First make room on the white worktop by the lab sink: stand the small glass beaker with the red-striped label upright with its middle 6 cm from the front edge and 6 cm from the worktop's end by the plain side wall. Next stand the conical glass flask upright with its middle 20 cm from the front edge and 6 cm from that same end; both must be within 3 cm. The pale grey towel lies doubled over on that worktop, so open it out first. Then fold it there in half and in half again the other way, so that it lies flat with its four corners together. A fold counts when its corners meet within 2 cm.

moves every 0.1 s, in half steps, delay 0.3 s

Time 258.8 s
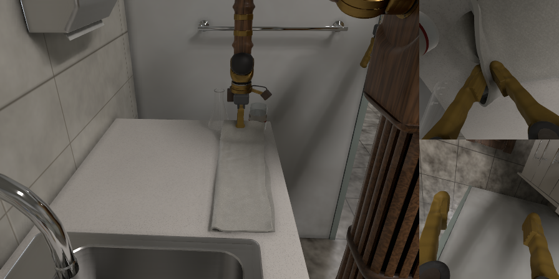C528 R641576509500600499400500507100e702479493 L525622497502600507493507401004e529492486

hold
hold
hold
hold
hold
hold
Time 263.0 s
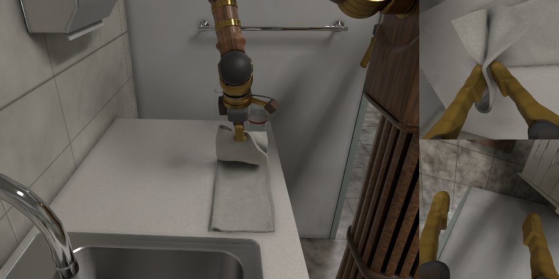C528 R641576509500600499400500507100e702479493 L519602434512593535493536407004e506487448

L492554418505496507500
L493554426505498505500
L494550436505498505500
L493542446
L496528464502498504500
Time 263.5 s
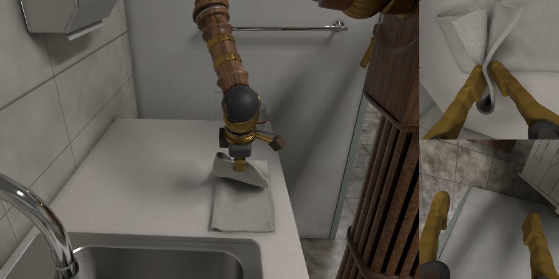C528 R641576509500600499400500507100e702479493 L517612414506591542493542410004e500507435

hold
hold
hold
hold
hold
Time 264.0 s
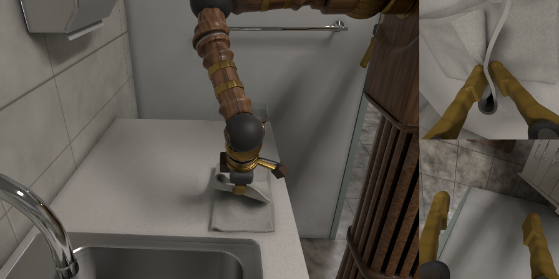C528 R641576509500600499400500507100e702479493 L516620405503590544493544411004e500518427

hold
L498502496
L498504496
hold
hold
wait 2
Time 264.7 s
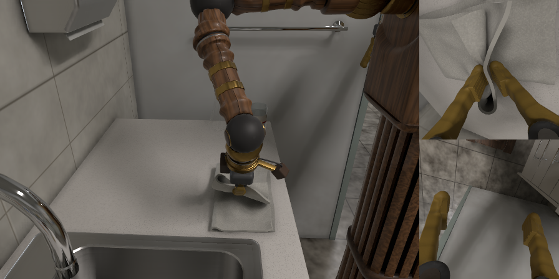C528 R641576509500600499400500507100e702479493 L516620405503590544493544411004e500519427

hold
hold
hold
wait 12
L499512488512500499500
L499522478524500499500
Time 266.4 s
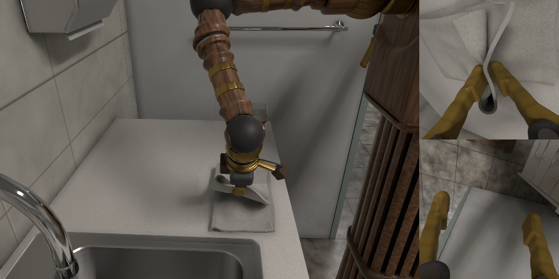C528 R641576509500600499400500507100e702479493 L516621405503590544493544411004e500519427

L500530470534500498500
L500530466538500497500
L500528468534500498500
L499526472530500498500e520556463
L499524474528500501500
L499522476526500499500
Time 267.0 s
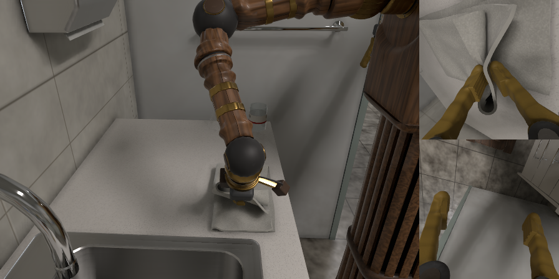C528 R641576509500600499400500507100e702479493 L516624402505582557494558418004e502529419

L500516482518498500500
hold
L499504494
L498502496
hold
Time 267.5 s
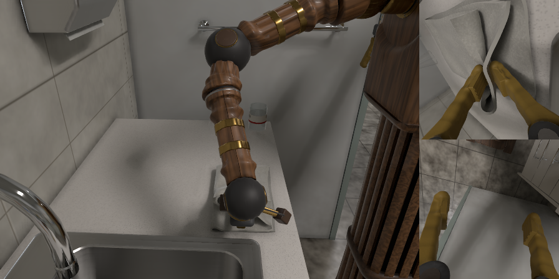C528 R641576509500600499400500507100e702479493 L517629397506569572495572431004e508541408

hold
hold
hold
hold
hold
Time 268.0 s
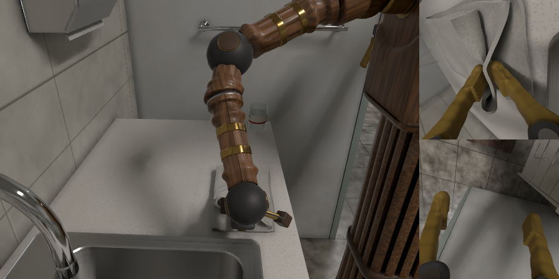C528 R641576509500600499400500507100e702479493 L517629397505568573495573432004e509542407

hold
hold
hold
hold
hold
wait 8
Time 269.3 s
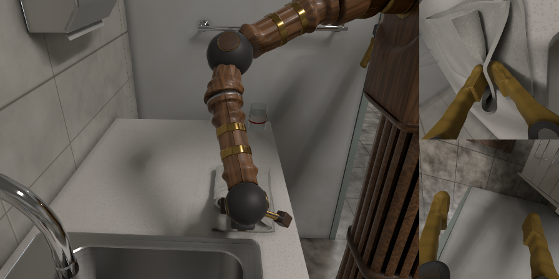C528 R641576509500600499400500507100e702479493 L517629397505568573495573432004e509542407

hold
hold
hold
hold
hold
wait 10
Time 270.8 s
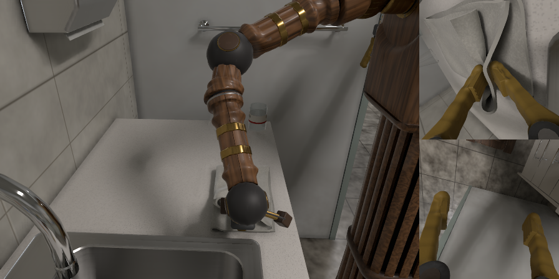C528 R641576509500600499400500507100e702479493 L517629397505568573495573432004e509542407

hold
hold
hold
hold
hold
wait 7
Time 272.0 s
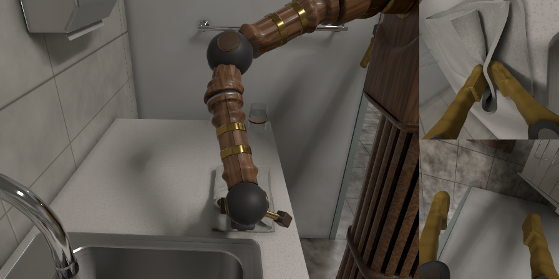C528 R641576509500600499400500507100e702479493 L517629397505568573495573432004e509542407

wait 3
L500500496
L504494500
L508488501
L510490501502500500500
L510498497
L505508491504502500500
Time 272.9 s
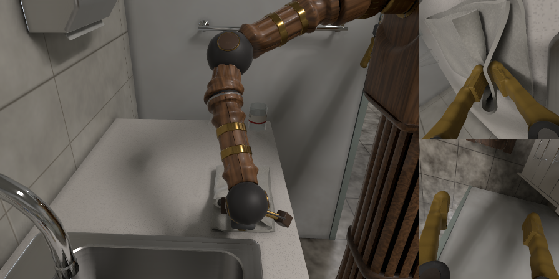C528 R641576509500600499400500507100e702479493 L517629397505568573495573432004e509542407

L501516490
L497514490
hold
hold
hold
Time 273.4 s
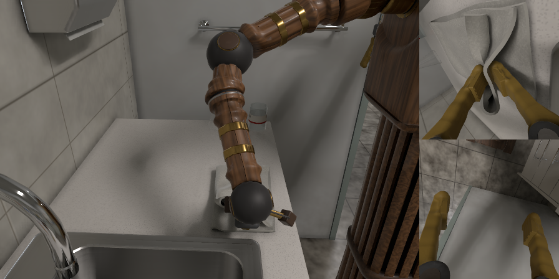C528 R641576509500600499400500507100e702479493 L519628397506567574495574433004e509542407

hold
hold
hold
hold
hold
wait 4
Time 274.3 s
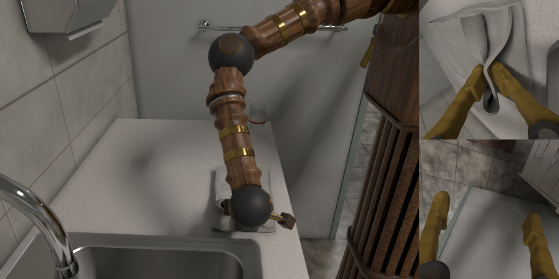C528 R641576509500600499400500507100e702479493 L519629396506567574495574433004e509543406

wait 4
L499500494500498500514
L499500492
L499498488
L496496486502500500516
L497490478
L497484472500500500517
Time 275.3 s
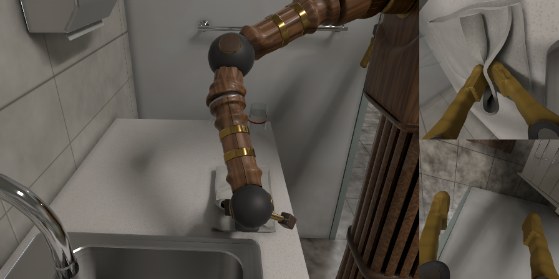C528 R641576509500600499400500507100e702479493 L519629396505567574495574433004e509543406

L498480466496500500500
L500478466492500501500
L506470467482500502500
L510462469474500503500
L511462472470500504500
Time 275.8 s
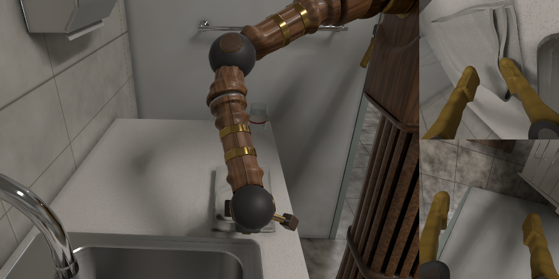C528 R641576509500600499400500507100e702479493 L518626392505567574495574433030e510543404

L509466475474500501500
L506478481482500500500
hold
hold
hold
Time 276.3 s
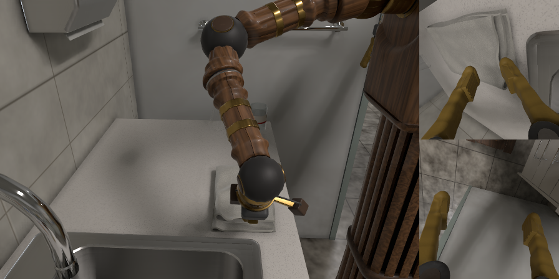C528 R641576509500600499400500507100e702479493 L521619387504579561494561421030e506535409

hold
L508508499490500501470
L516516502480500502500
L529522504468500502500
L537526505460500503500
L541528507456500503500
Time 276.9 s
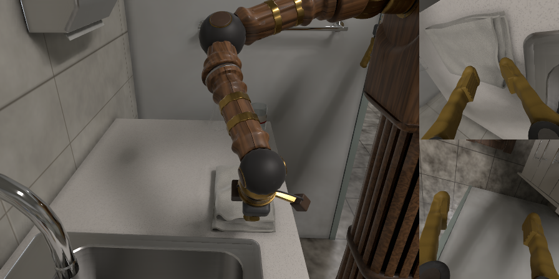C528 R641576509500600499400500507100e702479493 L521618386504581559494559419030e505533410

L543530507456500503500
L539530505460500501500
L535532504468500500500
L524534501478500499500
L516538498486500500500
